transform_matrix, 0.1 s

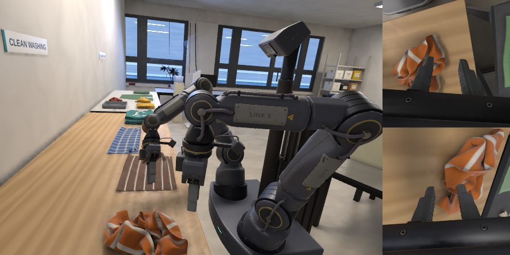R 438 -15 906, 0 63 -78, -20 76 61, 32. L 348 268 1013, 0 0 -100, 34 94 0, 36. Base. Camera 462 694 1318, -21 -94 -28, -98 20 7
right matrix: -0.979 -0.203 -0.001 0.438 -0.159 0.763 0.627 -0.015 -0.126 0.614 -0.779 0.906; gripper: 0.032
left matrix: -0.940 0.340 0.000 0.348 0.340 0.940 0.000 0.268 0.000 0.000 -1.000 1.013; gripper: 0.036
base: 0.000 0.000 0.000

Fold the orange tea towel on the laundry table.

right matrix: -0.973 -0.230 0.001 0.452 -0.157 0.669 0.726 -0.003 -0.167 0.707 -0.687 0.885; gripper: 0.035
left matrix: -0.940 0.340 -0.001 0.348 0.340 0.940 -0.001 0.268 0.000 -0.001 -1.000 1.013
